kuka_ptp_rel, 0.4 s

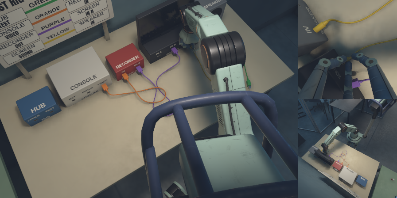R joints 30 36 82 -4 47 -137, 489 -326 43, 4 -17 -98, -35 92 -18, 12, tips 0 -11 146, 18 11 150, -7 8 146. Torso joints 230. Base. Camera 11 304 1113, 34 -26 -90, -65 -76 -2

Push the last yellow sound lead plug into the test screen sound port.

PTP_REL {A1 -0.12, A2 0.45, A3 -0.93, A4 -0.01, A5 0.49, A6 0.10}
GRIP(0.0)
